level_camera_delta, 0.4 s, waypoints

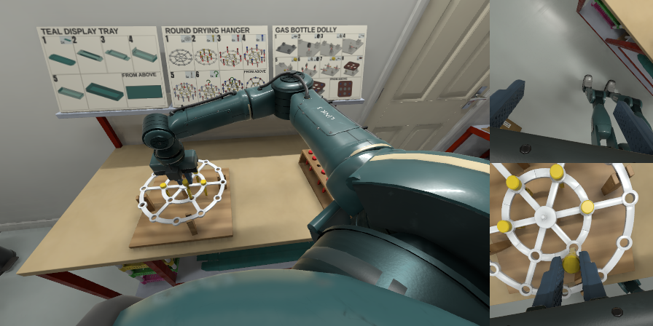R -190 388 352, -2 98 21, 99 0 12, 20. L -545 248 -27, 0 100 0, 79 0 61, 110. Base. Head -37 42. Camera 1410, 0 67 75, 100 0 0

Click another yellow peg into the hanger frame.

R502543503500500500480 L500500500 B500500500 E500500
